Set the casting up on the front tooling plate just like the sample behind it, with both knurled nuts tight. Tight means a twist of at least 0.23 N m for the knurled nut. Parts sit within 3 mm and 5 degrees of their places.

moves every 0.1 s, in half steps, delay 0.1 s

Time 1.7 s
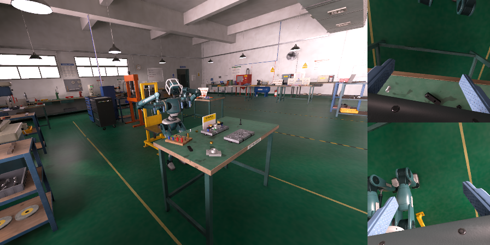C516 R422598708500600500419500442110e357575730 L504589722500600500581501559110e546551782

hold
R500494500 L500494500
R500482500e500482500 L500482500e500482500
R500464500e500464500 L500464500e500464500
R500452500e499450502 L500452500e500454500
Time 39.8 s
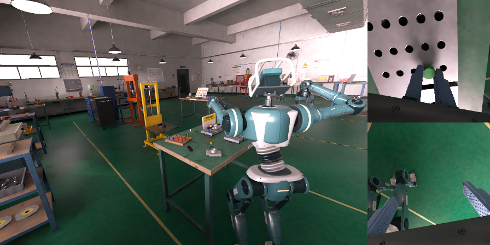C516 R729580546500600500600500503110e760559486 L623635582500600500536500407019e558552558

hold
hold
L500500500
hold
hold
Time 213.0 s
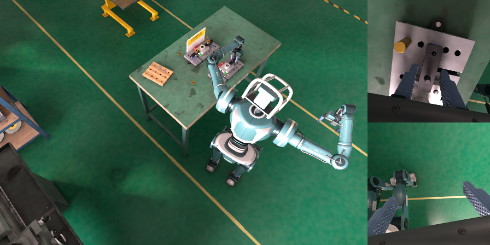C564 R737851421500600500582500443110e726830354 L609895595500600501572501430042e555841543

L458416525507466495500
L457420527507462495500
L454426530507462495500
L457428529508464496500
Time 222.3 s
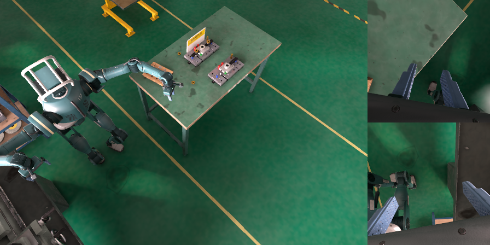C564 R290851346500600500439500421110e228830355 L481864482511599497467501406042e419830526

B436538452
B436538452
B437537453
B439535454
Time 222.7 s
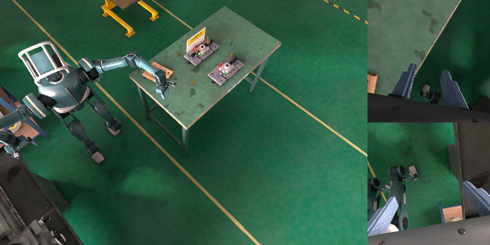C564 R261851378500600500429500430110e201830396 L470864486510599496454501411042e414830538

B441534455
B442533457
B446531460
B450529463
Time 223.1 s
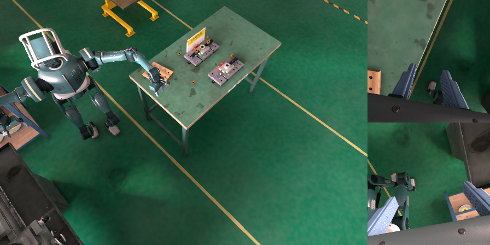C564 R239851411500600500420500440110e181830437 L460864491509599495443501418042e412830549

B454527465
B457525467
B461522471
B467518476
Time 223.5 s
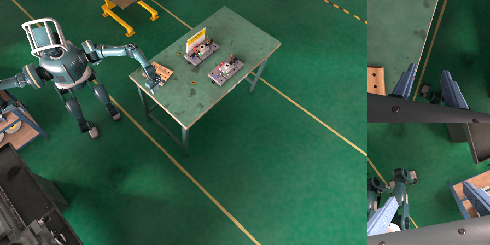C564 R225851438500600499414500448110e170830472 L453864495509599494435501424042e411830559

B472515480
B477512483
B483510487
B489506491
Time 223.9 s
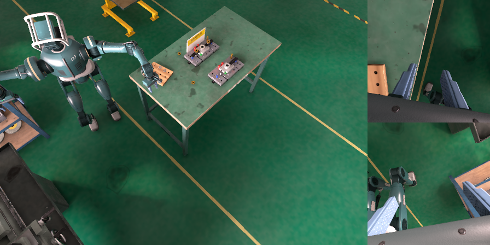C564 R218851454500600499412500453110e165830493 L449864498508599493430501428042e411830565

B494503496
B497502500
B496506505
B492511510
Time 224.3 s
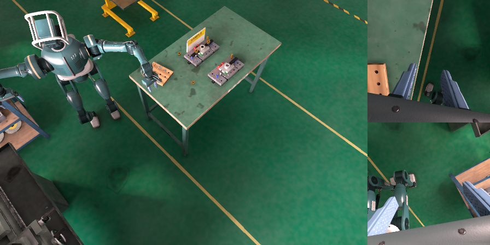C564 R218851457500600500411500454110e164830498 L448864499508599493430501429042e411830567

B487517514
B483522518
B479526522
B477529525
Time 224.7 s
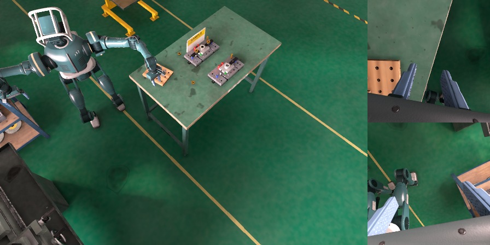C564 R227851463500600500413500450110e170830501 L455864515509599494433501426042e414830579

B475533527
B473535529
B472536531
B471537532
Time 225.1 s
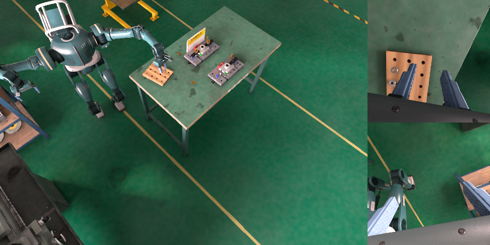C564 R242851476500600500418500443110e182830508 L466865546509599494439501421042e419830605

B471537532
B472535530
B473534529
B475531527
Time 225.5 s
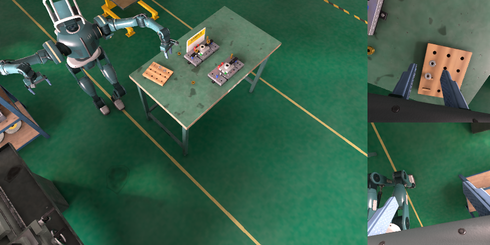C564 R259851491500600500423500436110e196830517 L475864581510599495447501415042e423830636

B478528524
B482524521
B485519517
L500500497500500500500 B489515513
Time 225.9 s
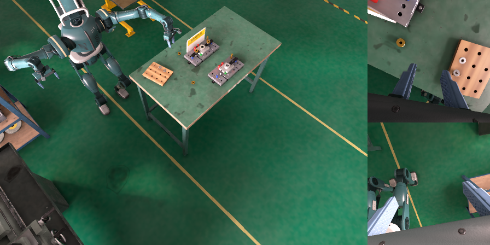C564 R270851503500600500428500431110e206830526 L479864608510599495453501412042e424830660

B493510508
B497505504
B505505506
B518511515
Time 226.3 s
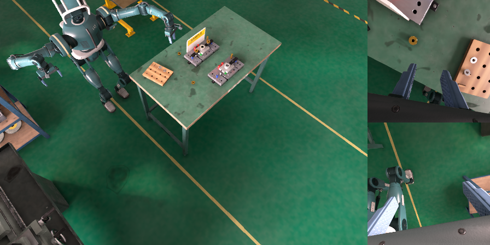C564 R273851506500600500429500429110e209830529 L480864616510599495455500411042e424830669

B531521526
B540528534
B543531537
B541530536
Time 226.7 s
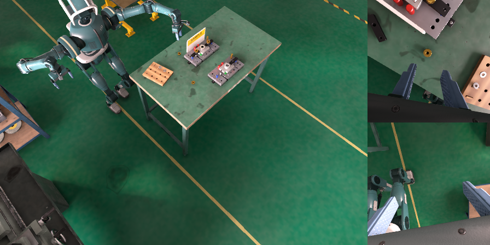C564 R299851502500600500435500424110e229830521 L497865628510599496462501408042e434830675

B535525531
B523517521
B510507509
hold
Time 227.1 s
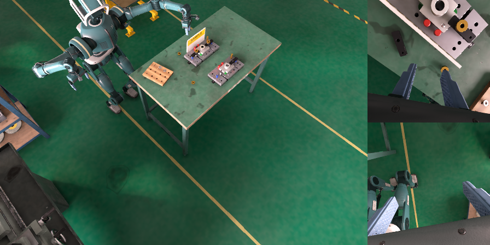C564 R325851500500600500441500419110e257830512 L513865641510599497469500405042e447830684

hold
hold
hold
hold
